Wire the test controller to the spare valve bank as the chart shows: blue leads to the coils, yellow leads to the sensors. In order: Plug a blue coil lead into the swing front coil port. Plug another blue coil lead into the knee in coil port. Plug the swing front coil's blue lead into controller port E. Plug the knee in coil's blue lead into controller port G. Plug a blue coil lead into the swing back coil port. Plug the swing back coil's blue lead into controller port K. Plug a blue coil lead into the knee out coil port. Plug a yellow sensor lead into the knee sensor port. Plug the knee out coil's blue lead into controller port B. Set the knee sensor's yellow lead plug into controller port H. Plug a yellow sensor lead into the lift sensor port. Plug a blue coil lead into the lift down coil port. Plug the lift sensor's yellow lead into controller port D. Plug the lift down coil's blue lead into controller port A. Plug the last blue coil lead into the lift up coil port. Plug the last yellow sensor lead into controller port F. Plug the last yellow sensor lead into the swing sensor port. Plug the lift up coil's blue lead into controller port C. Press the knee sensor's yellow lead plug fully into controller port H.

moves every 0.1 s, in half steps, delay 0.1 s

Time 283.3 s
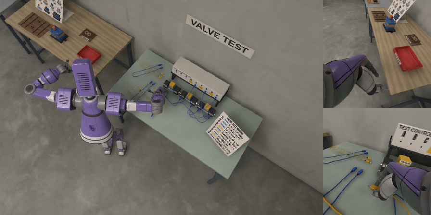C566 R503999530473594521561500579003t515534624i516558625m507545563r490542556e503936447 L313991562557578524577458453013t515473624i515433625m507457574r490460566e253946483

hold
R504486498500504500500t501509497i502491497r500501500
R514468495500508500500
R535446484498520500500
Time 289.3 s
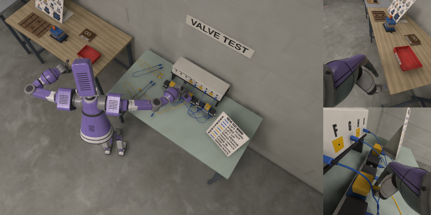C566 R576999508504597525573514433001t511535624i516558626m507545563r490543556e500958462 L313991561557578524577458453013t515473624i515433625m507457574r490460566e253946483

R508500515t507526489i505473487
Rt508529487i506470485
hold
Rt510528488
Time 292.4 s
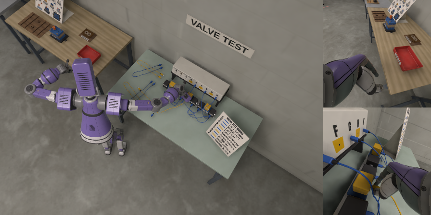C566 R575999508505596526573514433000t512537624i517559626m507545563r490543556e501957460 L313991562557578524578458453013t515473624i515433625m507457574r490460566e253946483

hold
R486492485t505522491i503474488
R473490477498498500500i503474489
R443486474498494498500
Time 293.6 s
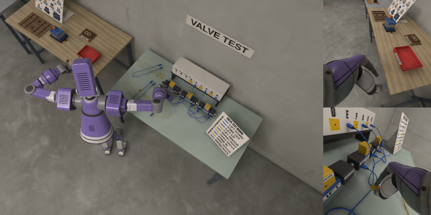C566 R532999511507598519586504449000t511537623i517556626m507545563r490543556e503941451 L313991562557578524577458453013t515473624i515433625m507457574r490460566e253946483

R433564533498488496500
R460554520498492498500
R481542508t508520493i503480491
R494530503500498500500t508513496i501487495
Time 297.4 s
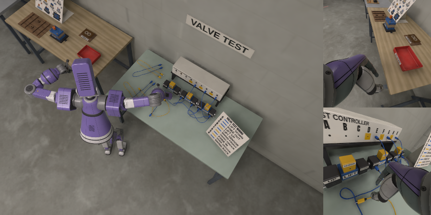C566 R528999511491597523600508504015t515526624i515568625m506544574r490540566e499914451 L313991562557578524577458453013t515473624i515433625m507457574r490460566e253946483

R505544491514434495500
R495554488514448497500
R491554491514462499500
R489546495510476499500
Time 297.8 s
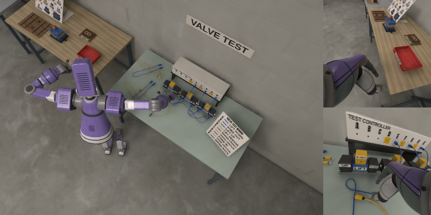C566 R531999509483596524587503549015t515526624i515568625m506544574r490540566e500923443 L313991562557578524577457453013t515473624i515433625m507457574r490460566e253946483

R490538501506484499500
R494524503504492500500
R498510502
hold
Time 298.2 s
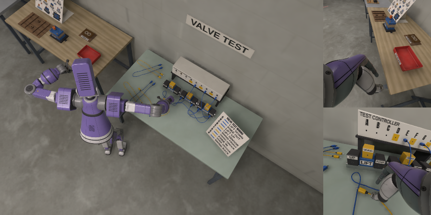C566 R529999509480594527580500560015t515526624i515568625m506544574r490540566e501933438 L313991562557578524577457453013t515473624i515433625m507457574r490460566e253946483

hold
R500498500i500499500
R500488502502504500500t500505500i500495500
R502474502504512500500
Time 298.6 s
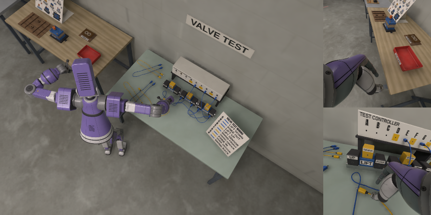C566 R529999509480594527580500560015t515526624i515568625m506544574r490540566e501933438 L313991562557578524577458453013t515473624i515433625m507457574r490460566e253946483

R514462501506528497500t500505500i501494500
R530456497510544495500t500504500i501494500
R546454493510556495500t500504500i501495500
R557456492510562497500t500504500i500494500
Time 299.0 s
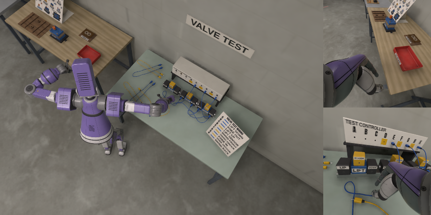C566 R533999509490593536592495539005t515532624i516560626m506544574r490540566e500928437 L313991562557578524577458453013t515473624i515433625m507457574r490460566e253946483

R567460489506562499500t500504500i500495500
R575462488504560502500t500504500i501494500
R581462483505560506500t500505500i501494500
R584462481505558510500t500505500
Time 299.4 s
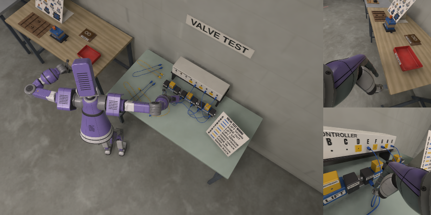C566 R549999507507591541600495495000t515537624i516554626m506544574r490540566e500925438 L313991562557578524577458453013t515473624i515433625m507457574r490460566e253946483

R588460479507554511500t500505500
R588462481507552513500t500502499i500497499
R586466481508546515500t500509497i501491497m500500499r500500499
R583474483510540515500t501514495i502486495m500500497r500500497
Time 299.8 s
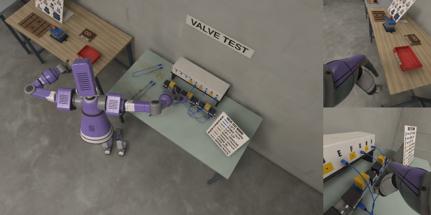C566 R567999503515590541590505457000t515539625i517550625m506544574r490540566e501926441 L313991562557578524577458453013t515473624i515433625m507457574r490460566e253946483

R563490489507528511500t502519493i503483493
R538510496505516508500t502518493i503485493m500500497r500500497
R514528503t502514495i502488495m500500497r500500497
R503540506t501507498i500496499m500500497r500501498
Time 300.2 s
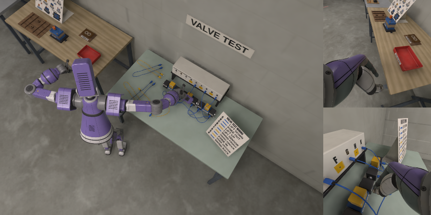C566 R579999501515589543581514442000t514540625i517548625m506544570r490540562e502933445 L313991562557578524577458453013t515473624i515433625m507457574r490460566e253946483

R501546508t502508498i501496499m500500499
R501544510t503525489i504478489m500500499r500501499
R499536508t503525490m500500497r500501498
R492524505t503520492i503481491r500501497
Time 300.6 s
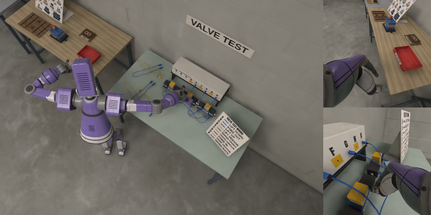C566 R579999503515589543581514443000t514541624i517549625m506544568r490541560e503939449 L313991562557578524577458453013t515473624i515433625m507457574r490460566e253946483

R485512510t505523490i504478489m500500497
R478508516m500501497r500501498
R470506523r500501498
R465508528
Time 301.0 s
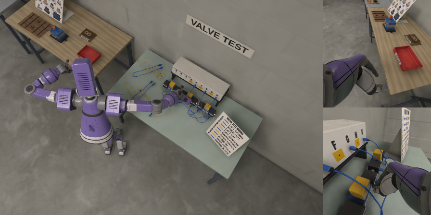C566 R575999505515589543581514442000t512542624i517550625m506545564r490543557e503941449 L313991562557578524577458453013t515473624i515433625m507457574r490460566e253946483

R465506528i505476488
R465506526
R465506526
R465508526
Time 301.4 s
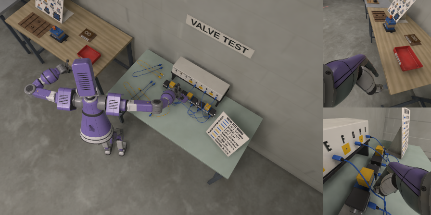C566 R568999511516589543581514442000t512542624i517549625m506545563r490543556e503941450 L313991562557578524577458453013t515473624i515433625m507457574r490460566e253946483

R466508524
R474504517
R483494506
R492482497
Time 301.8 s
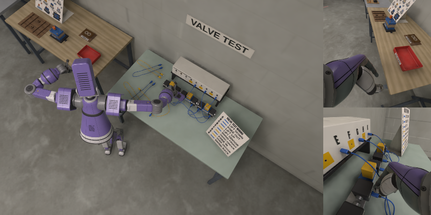C566 R562999515515589543581514442000t512542624i517549625m506545563r490543556e503942451 L313991562557578524577458453013t515473624i515433625m507457574r490460566e253946483

R495470488
R494458485t504517493i503483493
R492448483
R492450485t504513495i502488495m500500501r500500501
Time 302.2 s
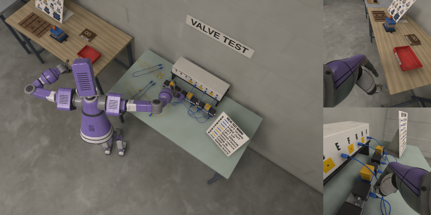C566 R560999513516589543581513442000t512541624i517549625m506545563r490543556e503937448 L313991562557578524577458453013t515473624i515433625m507457574r490460566e253946483

R495466490t503502500i499500500m500499504r500498504
Rt504509498i501494498m500499506r500498505
Rt505524490i505477489m500499502r500499502
Rt504523491i504478490m500500498r500501499
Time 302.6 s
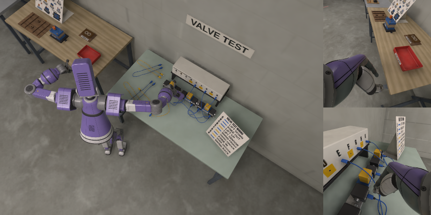C566 R559999511515589543581514442000t513541625i517551625m506544568r490541560e502931445 L313991562557578524577458453013t515473624i515433625m507457574r490460566e253946483

Rt503516494i502485494
Rt504514495i502487495
Rt503506498i498495498m500500501
Rt504496501i495505501m500500504r500499503
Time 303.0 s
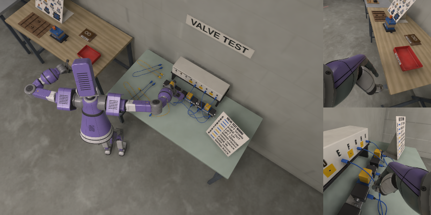C566 R559999511515589543581514442000t510546623i520546624m506544565r490542559e502931445 L313991562557578524577458453013t515473624i515433625m507457574r490460566e253946483

Rm500499506r500498505
Rm500500506r500498505
Rt507502501i499502501m500500504r500499504
Rt507504500i500501500
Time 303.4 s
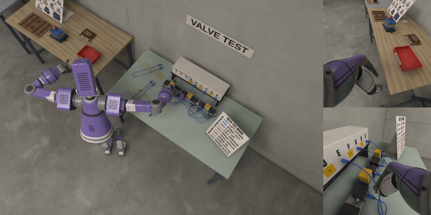C566 R559999511515589543581514442000t508542623i518546624m506544572r490540563e502931445 L313991562557578524577458453013t515473624i515433625m507457574r490460566e253946483

Rt507501501i499504501
Rt509521491i503482491r500500499
Rt509522491i503481491m500500497r500500497
R496502500500494500500t508515494i502487494r500500498
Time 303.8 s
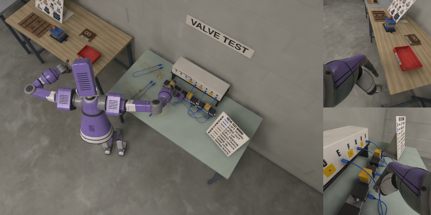C566 R559999511515589543581514442000t508547622i518545623m506544573r490540564e502931445 L313991562557578524577458453013t515473624i515433625m506457574r490460566e253946483

R492506501498488500500t507496500i499506500m500499500r500500501
R482512500496474498500t506481503i497521504m500500502r500500503
R472518497496458498500t505478503i497524503
R461524496494446497500i497523504m500500503
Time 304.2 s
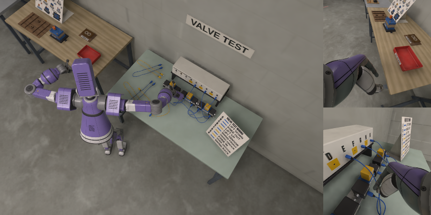C566 R556999511510590543588512454000t508543621i518548622m506543572r490540565e502930444 L313991562557578524577458453013t515473624i515433625m507457574r490460566e253946483

R457530494494440497500t504489502i498512501
R453532495493440495500
R453530495495440494500
R449532495495440494500
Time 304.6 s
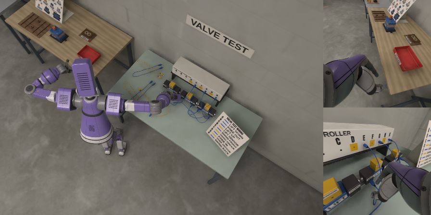C566 R547999510495592540600507494014t515526625i515567625m507543575r490540566e501925441 L313991562557578524577458453013t515473624i515433625m507457574r490460566e253946483

R449536495497440494500
R447540497497440494500
R452544501497442494500
R458542504499450494500
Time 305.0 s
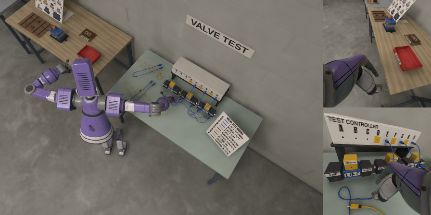C566 R535999509484593532593503537014t515526625i515567625m507543575r490540566e500926438 L313991562557578524577457453013t515473624i515433625m507457574r490460566e253946483

R464540506499458494500
R475532507500472496500
R485526506500486498500
R492516503
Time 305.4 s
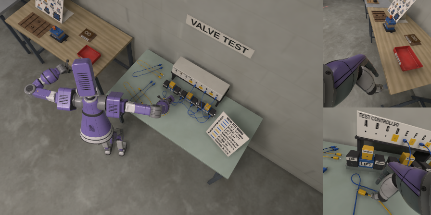C566 R529999510479594527580501560014t515526625i515567625m507543575r490540566e501933436 L313991562557578524577458453013t515473624i515433625m507457574r490460566e253946483

hold
hold
R495506507
R488514517
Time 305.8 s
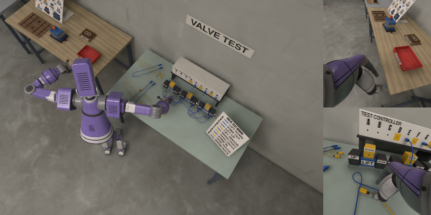C566 R528999510479594527579500561014t515526625i515567625m507543575r490540566e501935437 L313991562557578524577458453013t515473624i515433625m507457574r490460566e253946483

R479526528500498500500
R474536535
R479540528
R488540517
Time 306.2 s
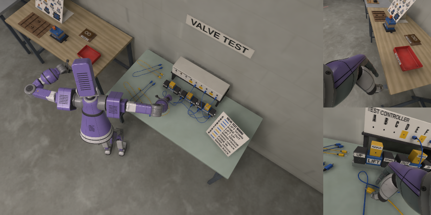C566 R523999516479594527579501562014t515526625i515567625m507543575r490540566e502939441 L313991562557578524577458453013t515473624i515433625m507457574r490460566e253946483

R495530509
R496520504
hold
hold
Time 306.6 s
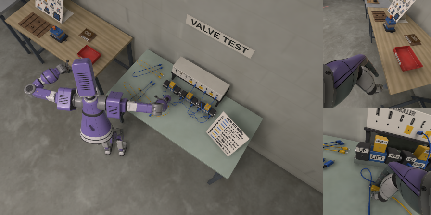C566 R522999518479594527579500561014t515526625i515567625m507543575r490540566e503944446 L313991562557578524577458453013t515473624i515433625m507457574r490460566e253946483

hold
Rt500502499i500498500
hold
Rt500507500i500495500
Rt500504500i500495500
Rt500504500i500495500
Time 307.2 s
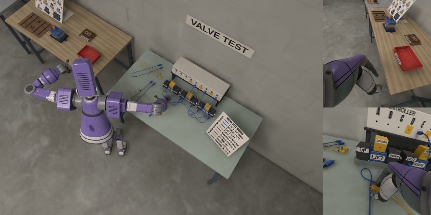C566 R522999518479594527579500561010t515529624i515565625m507543575r490540566e503944446 L313991562557578524577458453013t515473624i515433625m507457574r490460566e253946483

Rt500505500i501495500
Ri501495500
Rt500504500i501495500
Rt500504498i501495498m500500499
